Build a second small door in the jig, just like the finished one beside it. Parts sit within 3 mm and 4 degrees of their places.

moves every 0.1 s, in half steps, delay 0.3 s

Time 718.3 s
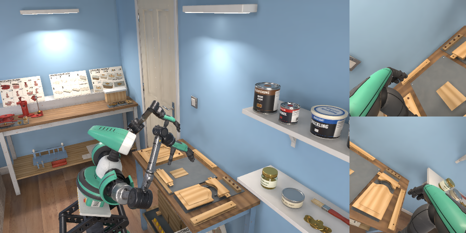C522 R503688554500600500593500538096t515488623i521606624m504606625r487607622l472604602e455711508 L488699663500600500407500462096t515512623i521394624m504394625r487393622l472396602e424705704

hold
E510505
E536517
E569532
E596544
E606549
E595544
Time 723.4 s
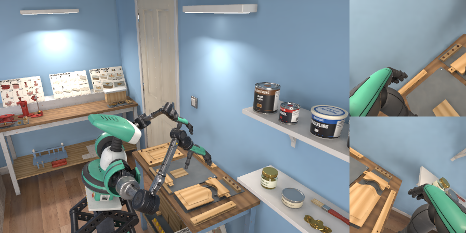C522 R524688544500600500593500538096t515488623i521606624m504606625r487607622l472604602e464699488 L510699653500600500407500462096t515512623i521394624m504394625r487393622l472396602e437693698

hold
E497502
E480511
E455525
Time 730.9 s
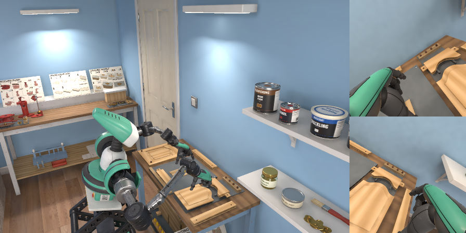C522 R531729553493599515591501542072t515488623i515605624m506543575r490540566l479539560e456714481 L511733624507599486409500458072t515512623i515395624m506456574r490460566l478461559e444707693

R509558511506498502500 L501548459493498496500
R508550508504498501500 L502542465
R506538508504500501500 L501532473496498499500
R502528507504500501500 L500524479496500499500
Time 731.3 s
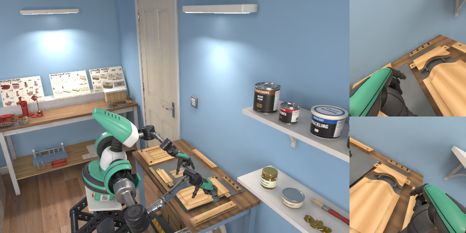C522 R533744556490597520590500544072t515488623i515605624m506543575r490540566l479539560e454716481 L511745614510598481410500457072t515512623i515395624m506456574r490460566l478461559e448713689

R503518505 L499516487
R501508502502500501500 L500508494498500499500
hold
hold
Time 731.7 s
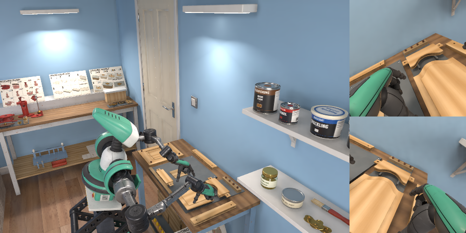C522 R535753558489597523590500544072t515488623i515605624m506543575r490540566l479539560e455716481 L512753607511597477410500456072t515512623i515395624m506456574r490460566l478461559e450717685

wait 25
R498502499 L500500500
R498506501 L501506498
R498508501 L501510498
R499510502 L501510498
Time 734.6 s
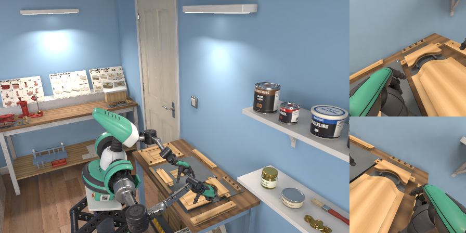C522 R535754558489597524590500544072t515488623i515605624m506543575r490540566l479539560e455716481 L512754606511597477410500456072t515512623i515395624m506456574r490460566l478461559e450718685

R499510502 L501510498
R499510502 L501512498e501498498
R499510502 L501512498
R499510502 L501510498
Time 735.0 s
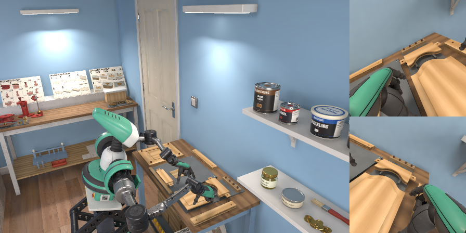C522 R535756559489597524590500544072t515488623i515605624m506543575r490540566l479539560e454716481 L512755606511597477410500456072t515512623i515395624m506456574r490460566l478461559e450719685

R498510499 L501510498
R498510501 L501510498
R499510502 L501510498
R499510502 L501510498
